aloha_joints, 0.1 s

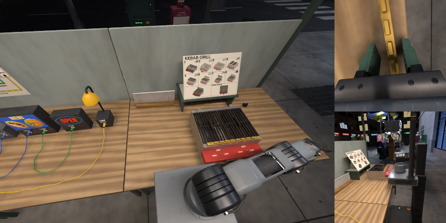R joints 79 86 34 -10 31 -162, 182 -705 26, 1 -50 -87, -100 -1 0, 42. Torso joints 579. Base. Head -8 50. Camera 16 155 802, 64 -9 -77, -14 -99 0
[1.376, 1.506, 0.594, -0.175, 0.535, -2.831, 0.44, 0.579, 0.000, 0.000, 0.000, -0.142, 0.873]

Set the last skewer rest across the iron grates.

[1.378, 1.507, 0.602, -0.177, 0.525, -2.829, 0.44, 0.579, 0.000, 0.000, 0.000, -0.142, 0.873]
